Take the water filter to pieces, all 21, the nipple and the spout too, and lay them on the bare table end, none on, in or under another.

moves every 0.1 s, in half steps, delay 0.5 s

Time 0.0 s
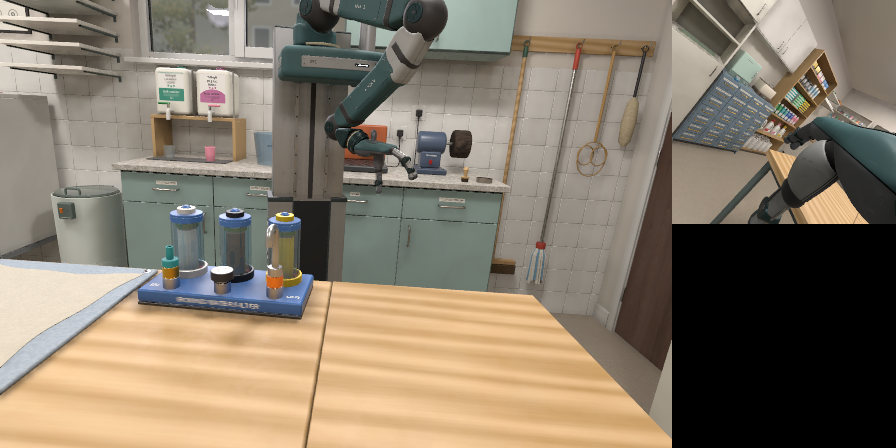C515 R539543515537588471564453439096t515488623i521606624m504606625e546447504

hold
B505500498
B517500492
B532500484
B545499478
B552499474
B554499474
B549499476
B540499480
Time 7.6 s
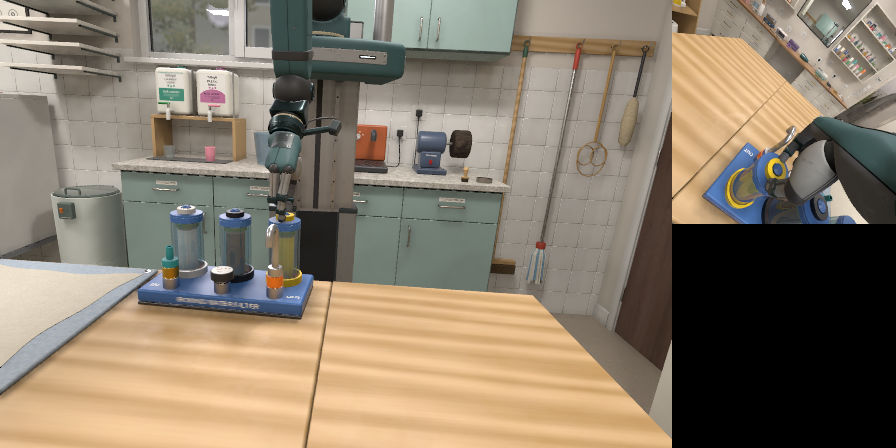C515 R480544425500600500489500401015t515525624i516567625m506543572e478404444

R500484500m500500497
R500472500
R508466499500498500500t502509498m500500497
R520468501502494499500
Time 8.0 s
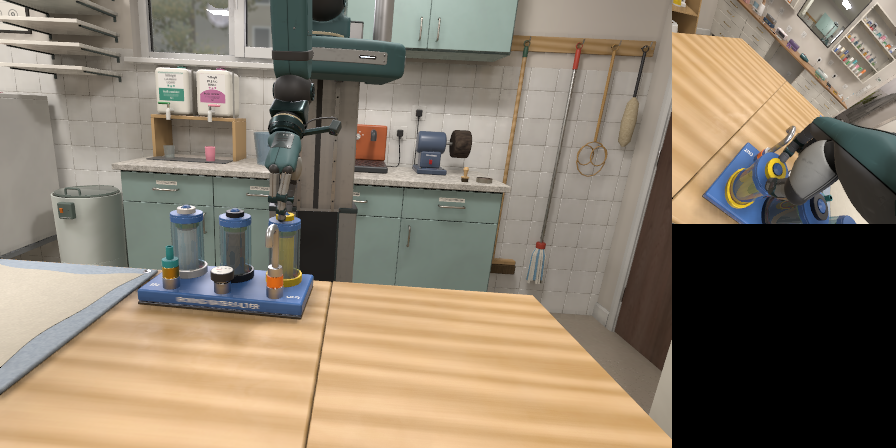C515 R480544425500600500489500401015t515526624i515567625m506544568e478404444

R545486500502486499500
R571510497500480500500m500501499
R584530497500476500500
R587544498500476500500
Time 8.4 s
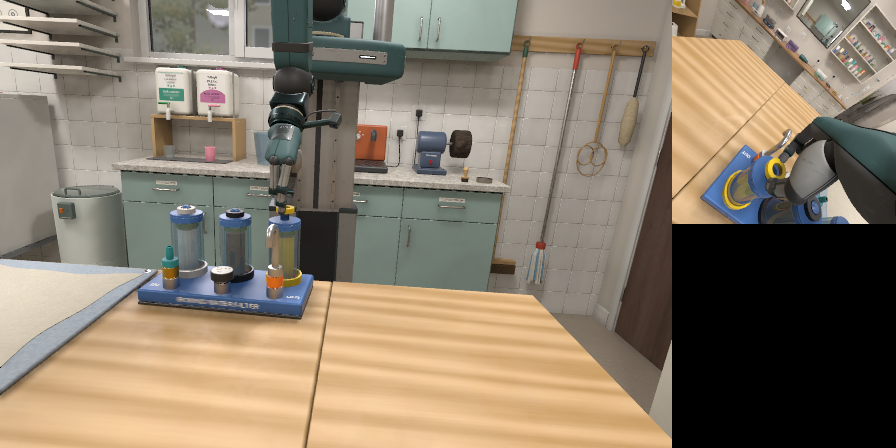C515 R480539425500600500489500401015t515526624i515567625m506544565e479399446

R580556498500478500500
R568564500499482498500
R543572501499488498500
R520578501
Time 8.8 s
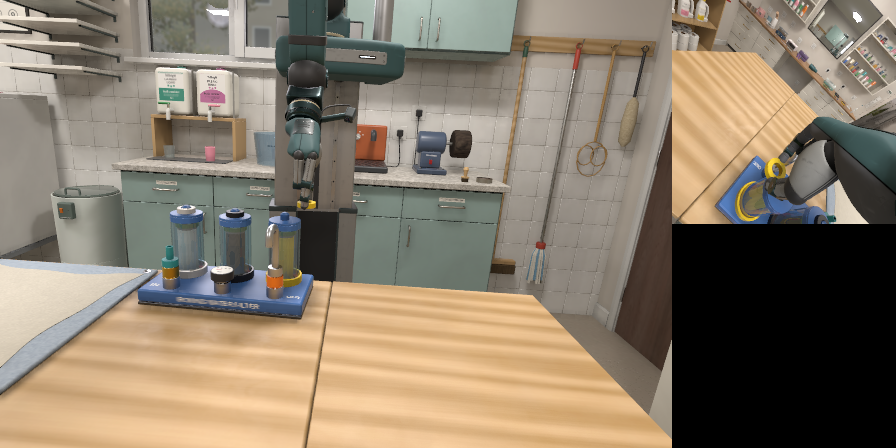C515 R494540425500600500503500400015t516526624i515567625m506544563e489400445

R506586500
R502590499
R503580501
R501564502
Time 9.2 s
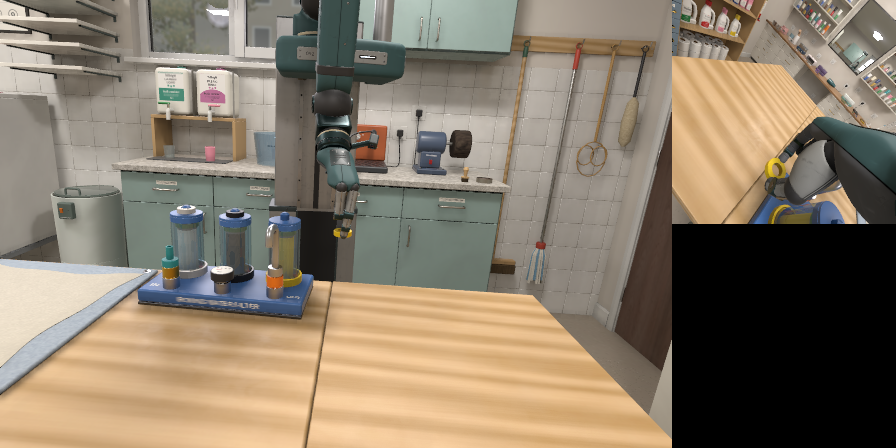C515 R507554424500600500516500401015t516526624i515567625m506545563e501414441

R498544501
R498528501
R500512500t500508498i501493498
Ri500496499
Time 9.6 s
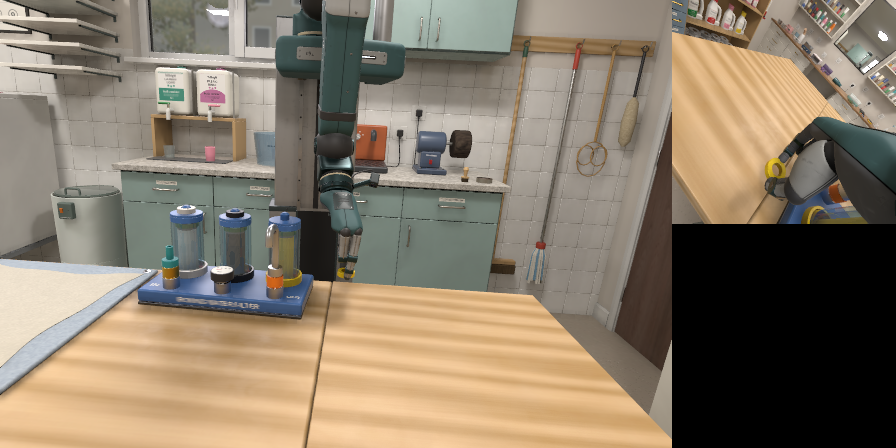C515 R508573424500600501517500401015t516526624i515567625m506545563e502433439

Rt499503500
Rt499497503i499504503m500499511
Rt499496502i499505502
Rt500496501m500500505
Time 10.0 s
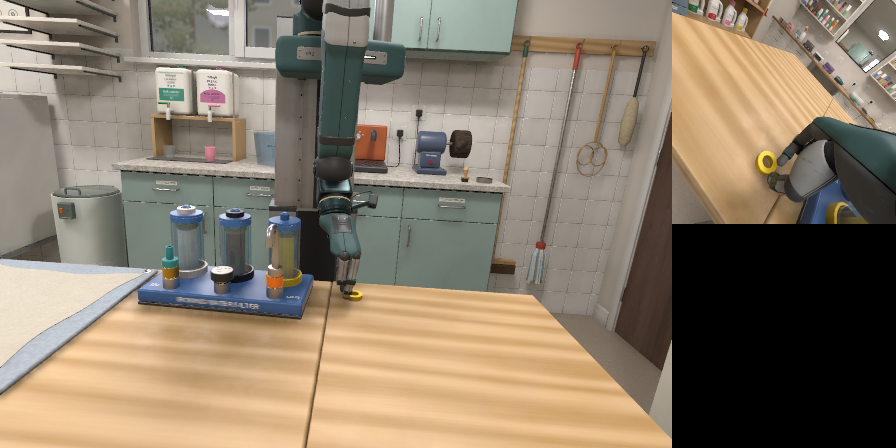C515 R508580425500600500517500401002t517534622i516559623m506545563e502440440

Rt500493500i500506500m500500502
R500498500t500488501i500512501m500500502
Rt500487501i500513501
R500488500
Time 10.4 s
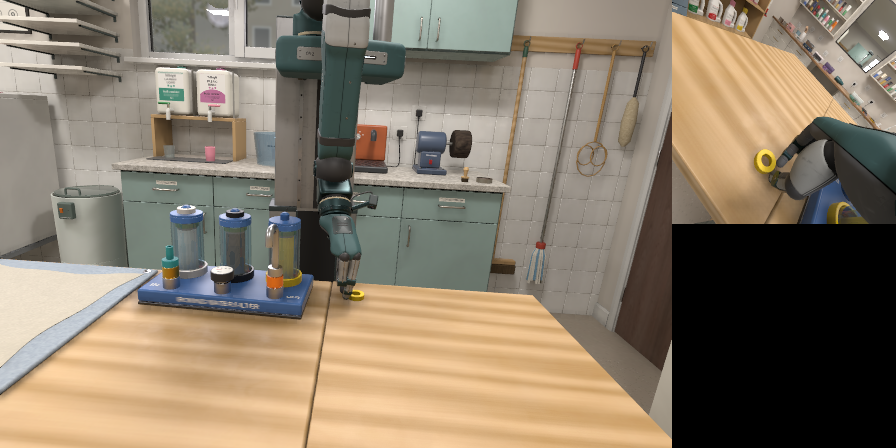C515 R508580425500600500517500401004t515533624i516561625m507543571e502440440

R500470500
R498450501
R500430500
R500414500
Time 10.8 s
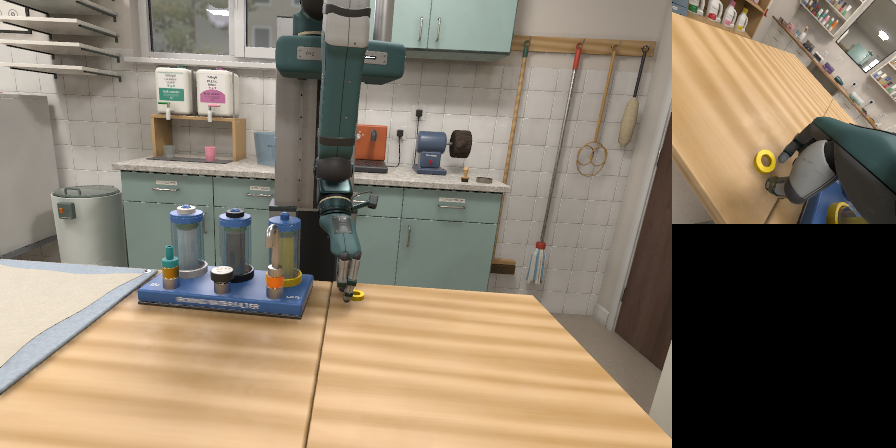C515 R508580424500600500517500401020t515522625i516572626m507543574e502440440

R500404500
R492406501500502500500
R477414502500506500500
R454428502500512500500
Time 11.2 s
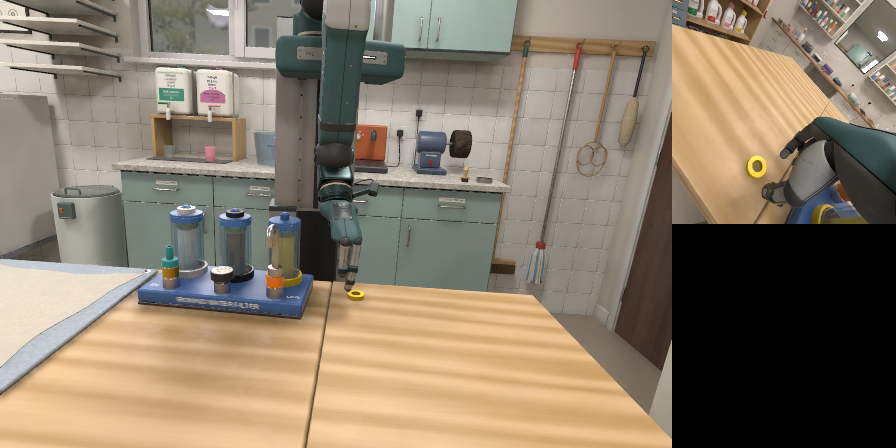C515 R508569424500600500517500401026t515518625i515576626m507543574e502429439

R429440503500520500500
R412452503502524499500
R403462504503526501500
R399470503500528500500
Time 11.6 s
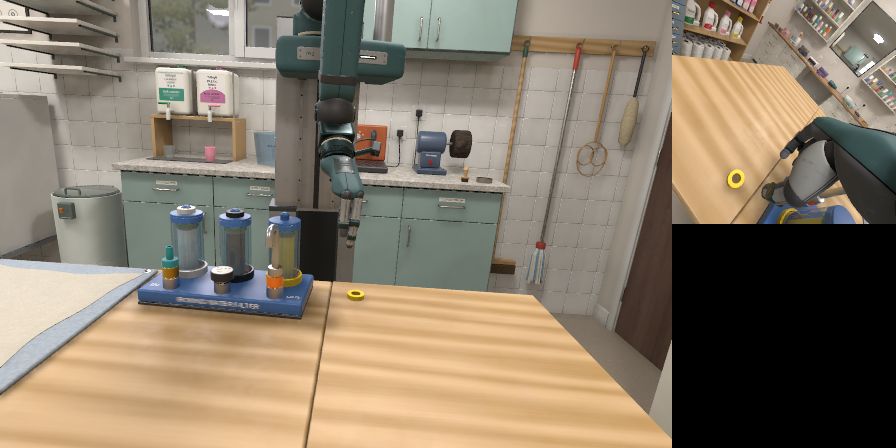C515 R506549425500600500515499401027t515518625i515576626m507543574e499409443

R395474505498530501500
R395482505501530502500
R395490505501528502500
R410498504501524502500
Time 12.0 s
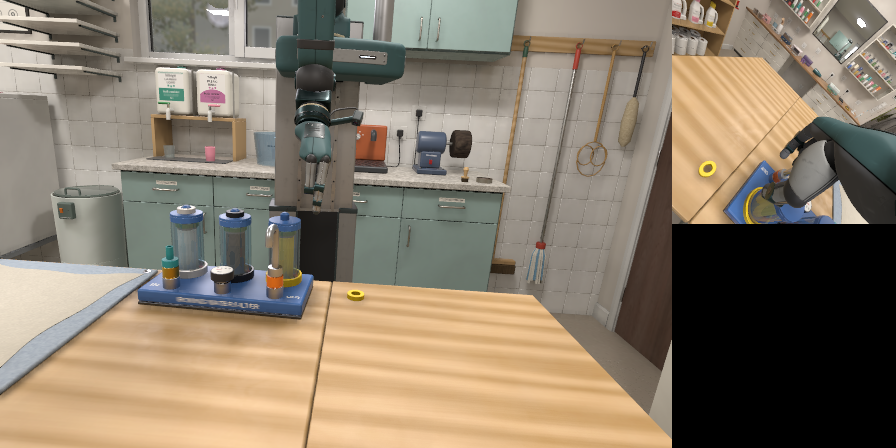C515 R489537426500600500497500400027t515518625i515576626m507543574e485397446

R435510503501516502500
R458514503501510502500
hold
R494502502
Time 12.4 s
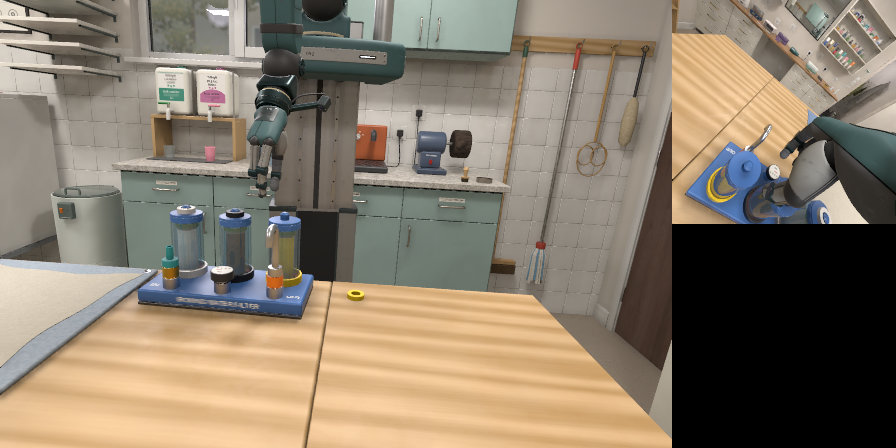C515 R467533426500600500475500403027t515518625i515576626m507543574e469393451

hold
hold
hold
R501522502
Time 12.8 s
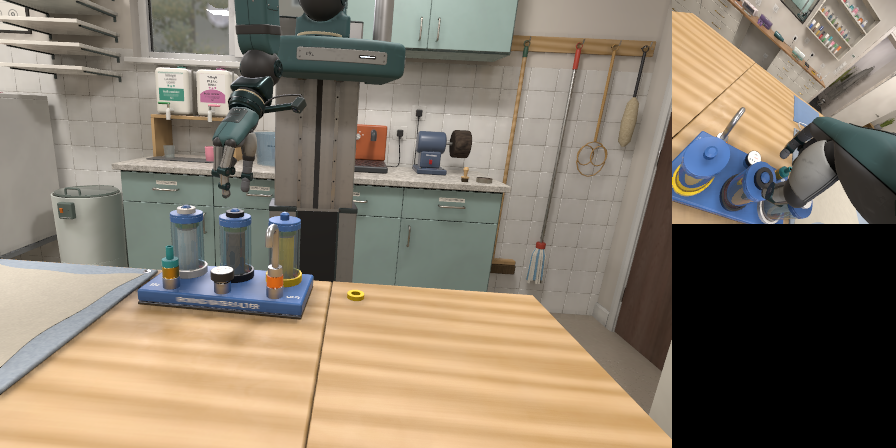C515 R458535427500600500467500405027t515518625i515576626m507543574e462394452

R500540504500502500500
R498542501
R499534498
R500518500
hold
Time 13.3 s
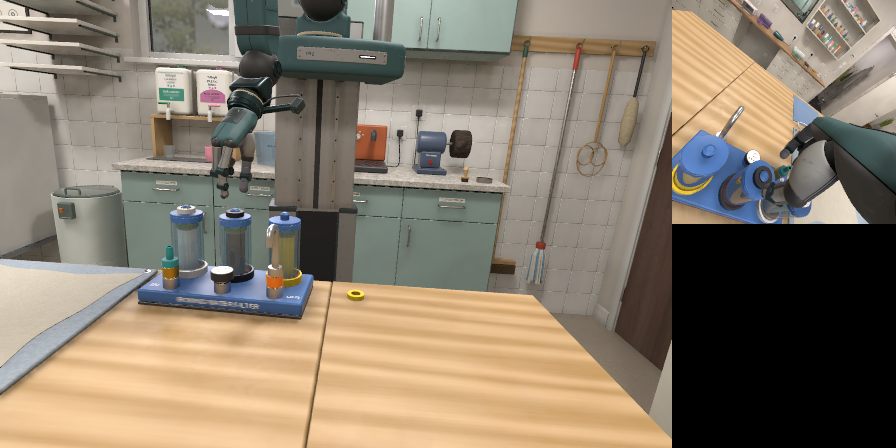C515 R457536427500600500467500405027t515518625i515576626m507543574e462396451

R500500500
R500500500500500500500
Rt500508500i500493500
Rt500514500i500487500
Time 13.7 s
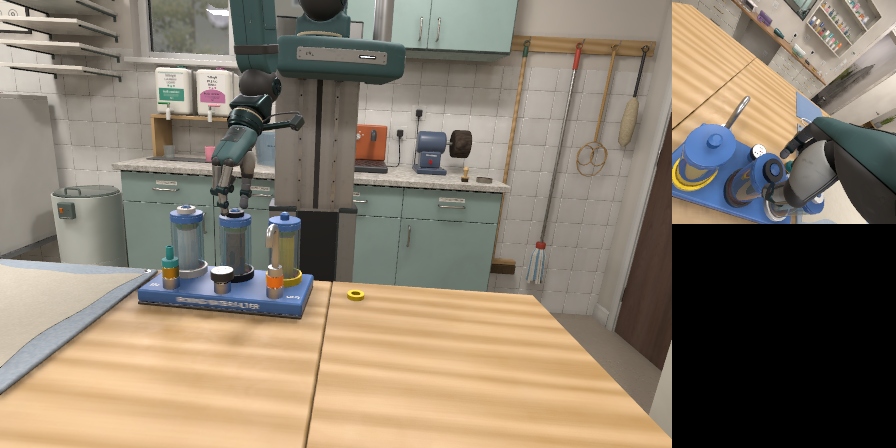C515 R457544427500600500467500406027t515518625i515576626m507543574e461404448

Ri500487500
Rt500501499i500497499m500500499
Rt500502498i501495497m500500497
Ri501496498
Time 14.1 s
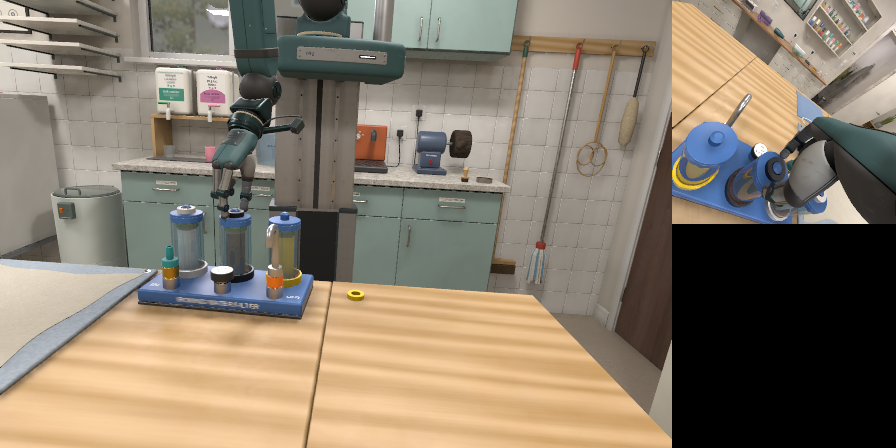C515 R457544427500600500467500406024t515519625i515574626m507543574e460404448

Rt501511498i501490498m500500497
Rt501512498i501489499m500500497
Rt501512498i501489498m500500497
R500498500m500500497
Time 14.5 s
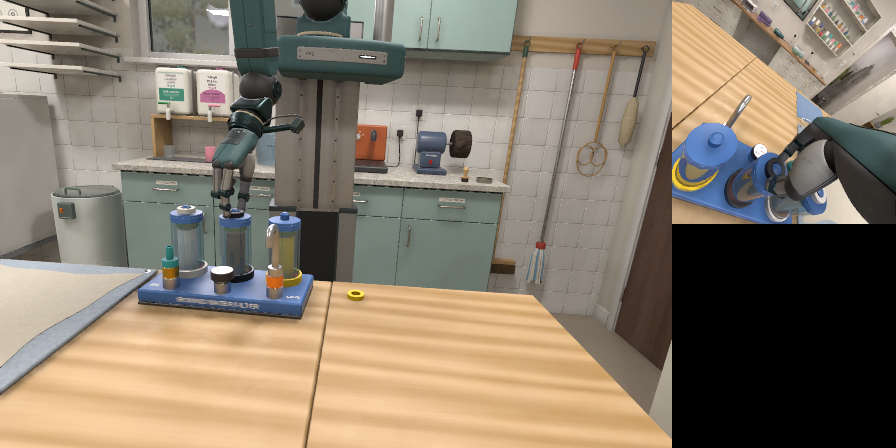C515 R457544427500600500467500406015t515526624i515569625m507543573e461404448

R500484500t501510498m500500497
R499468498i501490498m500500497
R496462489t501509498i501491498m500500497
R490466474m500500497
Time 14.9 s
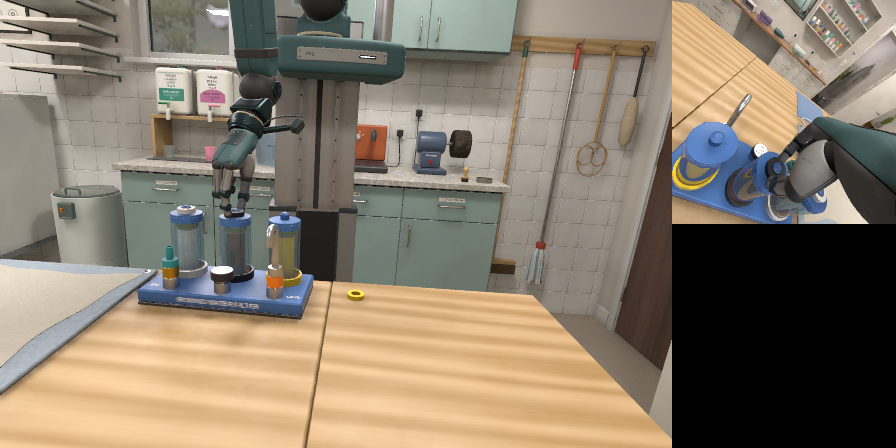C515 R457544427500600500467500406013t515528624i515568626m507543569e461404448

R481486447m500501498
R472510423
R467530412
R467542410i501492498
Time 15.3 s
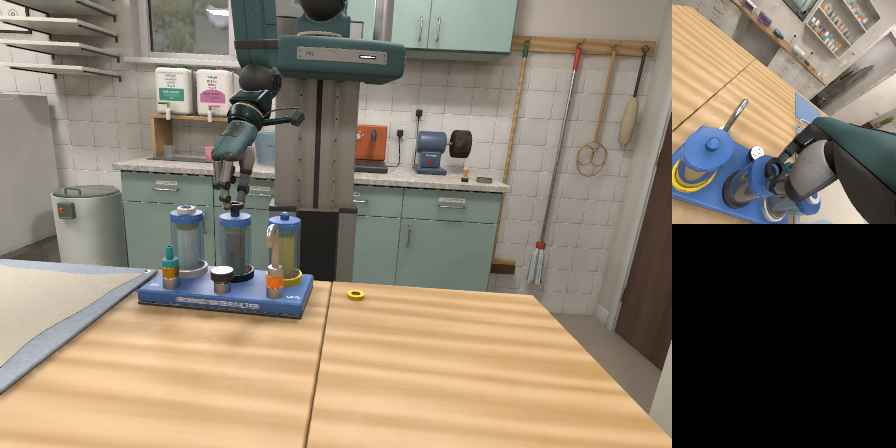C515 R457539426500600500467500406013t515528625i515568626m507543565e461398450

R469550416
R469558422
R473568433t501508498
R481576449
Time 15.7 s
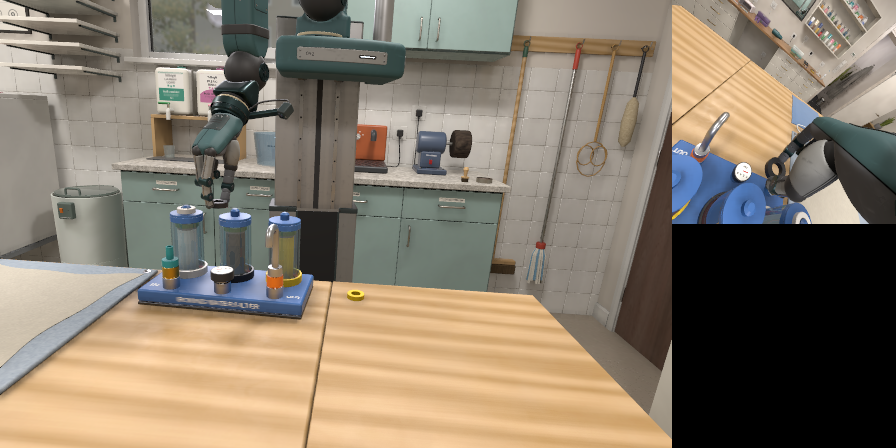C515 R451540411500600500467500406013t515528625i515568626m507544563e461400449

R490586472
R497592492
R501586502
R501574502
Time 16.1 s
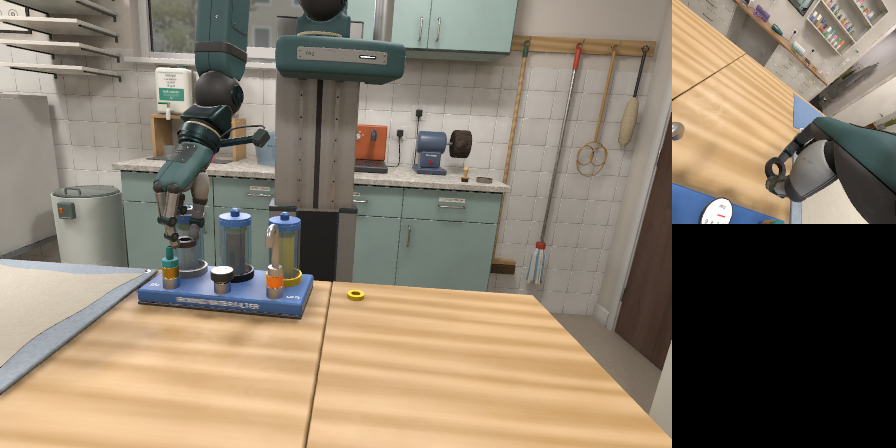C515 R445553394500600501467501406013t515528625i515568626m507544563e459415445

R501554502
R501534502
hold
R500504500
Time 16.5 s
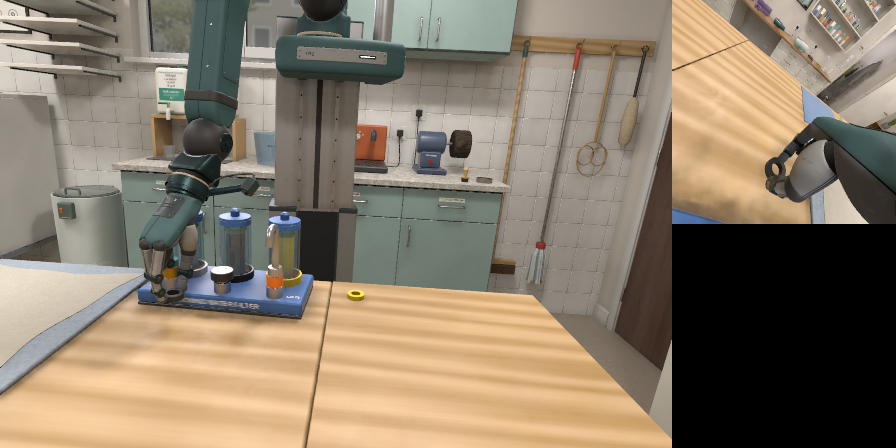C515 R444572390500600501467501406013t515528624i515568626m507544563e458435443

hold
hold
R500500500t501507499i500494499
R498498501t500502500i500498500
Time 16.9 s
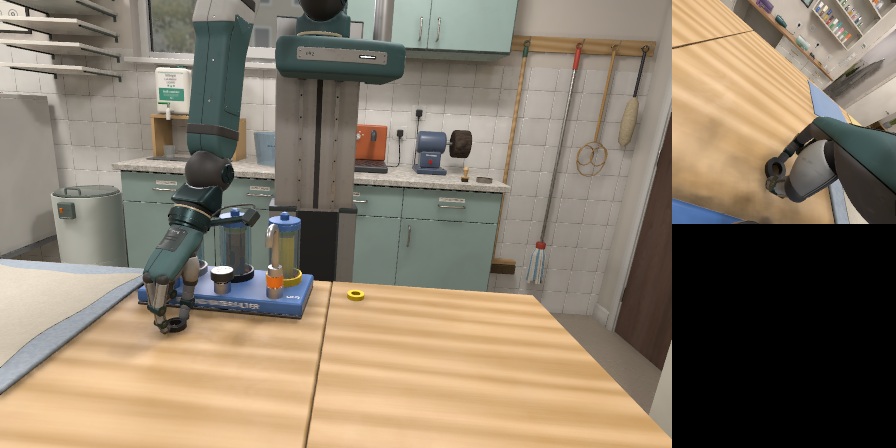C515 R444580390500600500467500406013t515527624i515567626m507544563e459443444

Rt500499500i500501500
R500494500t500497500i501503500
R500478500t500495500i500505500
R500460500t500491500i500508500m500499505
R501442502t500493500i500505500m500499507
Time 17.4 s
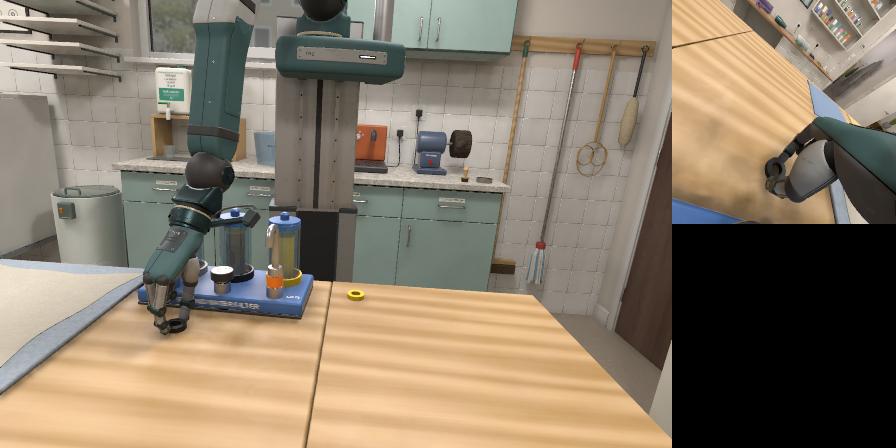C515 R444580390500600500467500406014t515527625i515568626m507544563e459443444

R500424500m500499507
R500414500m499500506
R498414505500502500500
R494420525500504500500
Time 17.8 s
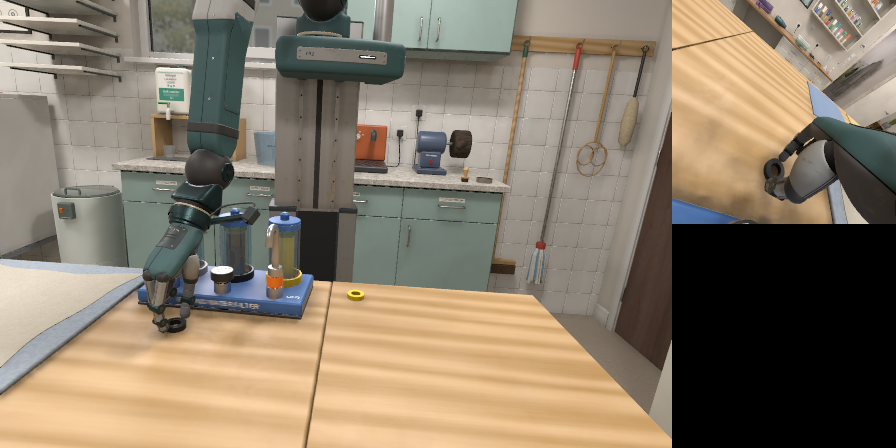C515 R443576390500600500467500406020t515523625i515572626m507544563e458438443

R490426548502506499500
R484436568502508499500m500500501
R482446577502510499500
R480454584502512499500
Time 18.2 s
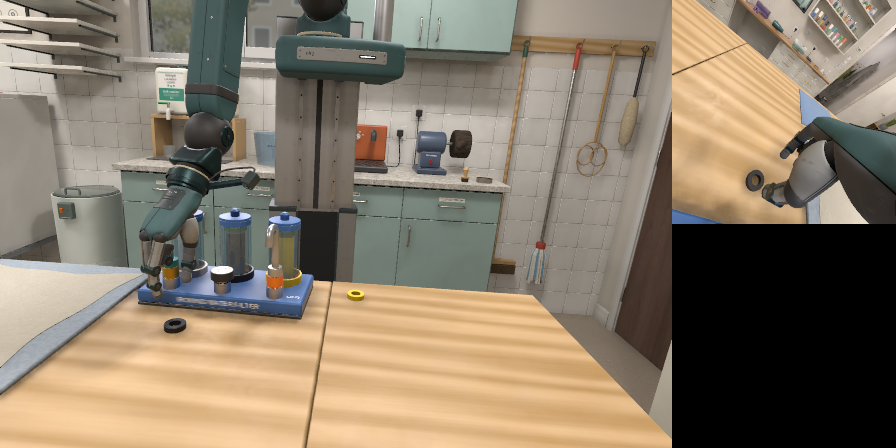C515 R443560391500600500466499406027t515517625i515576626m506543572e458421444

R478460589500514500500
R478468591500514500500
R481476586502514499500
R484490566502510499500
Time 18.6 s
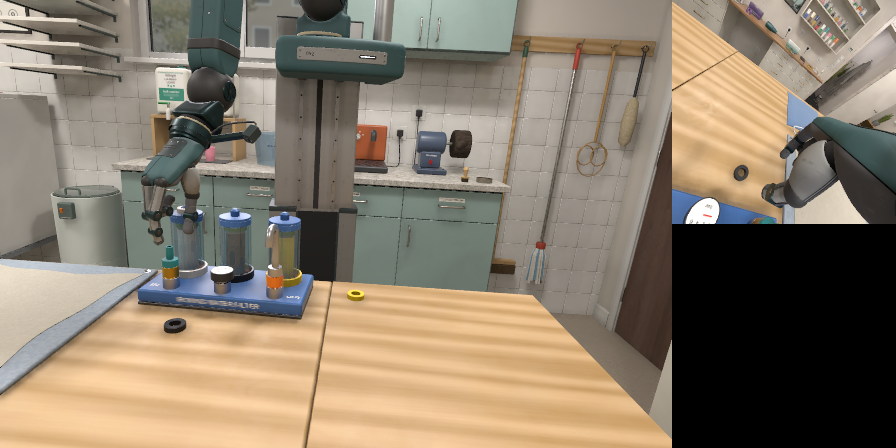C515 R441544402500600499462499408027t515517625i515576626m506543574e456404450

R488504543502508499500
R493508522
hold
hold
